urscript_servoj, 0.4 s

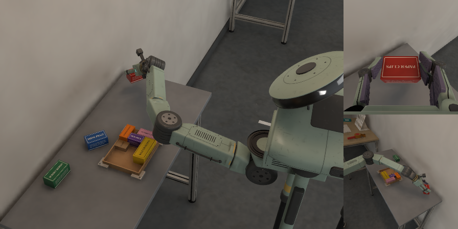R joints -5 102 93 74 109 45 -40, 890 -457 122, 60 -53 -60, -66 -75 0, 76. Torso joints 612. Camera 203 1093 1404, 23 -70 -68, -95 -31 0
servoj([-0.0897, 1.7723, 1.6236, 1.2959, 1.9101, 0.7837, -0.7065])
rq_move(94)
set_torso([0.612])

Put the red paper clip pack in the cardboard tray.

servoj([-0.3789, 1.8442, 1.5928, 1.6842, 2.0521, 0.8996, -1.0222])
rq_move(113)
